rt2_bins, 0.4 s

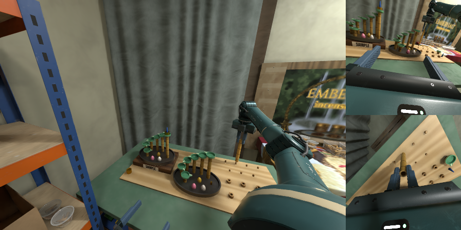R 330 -741 175, 0 0 -100, -100 -6 0, 17. L 344 -157 111, 33 -94 7, -94 -34 0, 110. Base. Head -38 18. Camera 103 -58 531, 75 -58 -31, -61 -79 0

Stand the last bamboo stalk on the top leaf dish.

0 120 146 157 128 128 146 222 128 128 128 128 128 128 0 128 128 128 128 128
